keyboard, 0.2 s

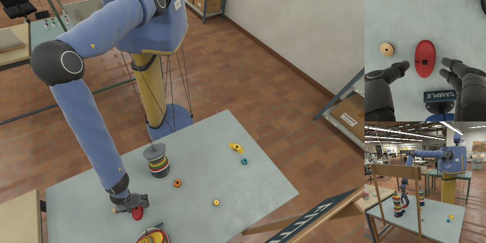R -261 1023 172, 0 100 0, 95 0 30, 75, tips 0 -50 176, 15 48 178, -15 47 178. Base. Camera 1076, -1 82 57, 100 1 0

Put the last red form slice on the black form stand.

> d1 f10
